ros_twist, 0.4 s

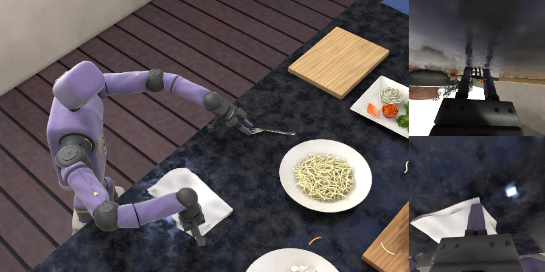R 404 -322 15, 5 -3 -100, -91 -42 -4, 0. L 603 93 15, 68 -11 -72, 16 99 0, 23. Camera 503 -1168 1440, -3 66 -75, 100 -3 -6

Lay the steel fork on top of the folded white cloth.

right_twist: {linear: {x: 0.000, y: 0.000, z: 0.000}, angular: {x: 0.00, y: 0.00, z: 0.00}}
right_gripper: {position: 0.000}
left_twist: {linear: {x: -0.010, y: -0.002, z: 0.029}, angular: {x: 0.00, y: 0.00, z: 0.00}}
left_gripper: {position: 0.000}
